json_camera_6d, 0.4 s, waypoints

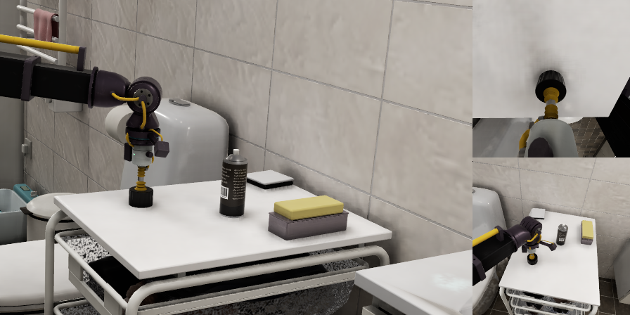R -194 64 1601, -7 97 25, -72 12 -68, 0. Camera 1245, 7 -97 -24
{"arm": {"position": [-0.194, 0.064, 1.601], "rotation": [0.689, 0.226, -0.689, -0.722, 0.122, -0.681], "gripper": 0.000}}

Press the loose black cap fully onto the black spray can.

{"arm": {"position": [-0.193, 0.055, 1.598], "rotation": [0.689, 0.225, -0.689, -0.722, 0.123, -0.681], "gripper": 0.000}}
